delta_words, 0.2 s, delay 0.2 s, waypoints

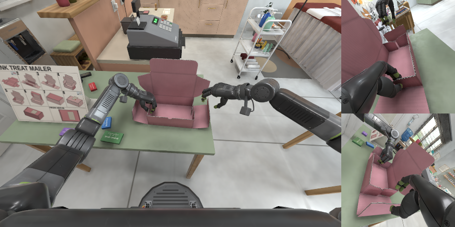R 189 455 409, -18 96 23, -82 -28 51, 49, tips 15 15 125, 24 79 125, 6 79 125, -10 41 64, -22 39 59. L -114 558 440, 9 99 -14, -98 6 -21, 0, tips 13 -40 123, 23 -49 123, 8 -54 127, -10 -43 55, -22 -42 50. Base. Head 0 52. Camera 602, 0 80 60, 100 0 0

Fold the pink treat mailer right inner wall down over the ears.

R right 53 down 10 near 12 tipaway 4 cw 12 tipleft 11 open 1t500500500i500500500m499500500r500499501l500500500 L left 4 down 16 near 3 tipnear 2 tipleft 1t506472486i498509495m497518489r500501502l500500500 B500499500 E505498
